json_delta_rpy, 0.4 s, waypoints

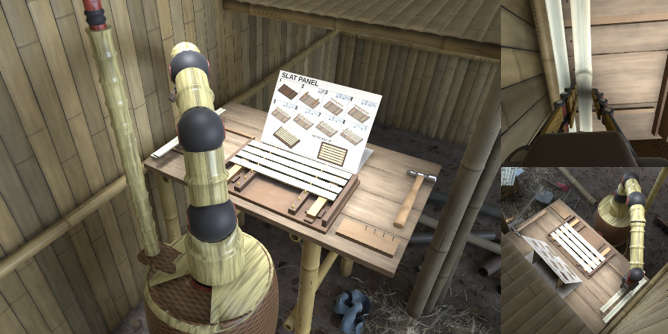R 517 486 856, 0 0 -100, -3 -100 0, 31. Base. Camera -522 -485 1713, 66 44 -61, 54 -84 -2

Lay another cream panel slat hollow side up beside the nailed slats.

{"arm": {"position": {"x": -70.3, "y": -39.5, "z": 29.4}, "rotation": {"roll": -0.3, "pitch": 0.3, "yaw": -7.3}, "grip": 0.00}, "base": {"forward": -0.1, "left": 0.0, "turn_left": 0.0}}
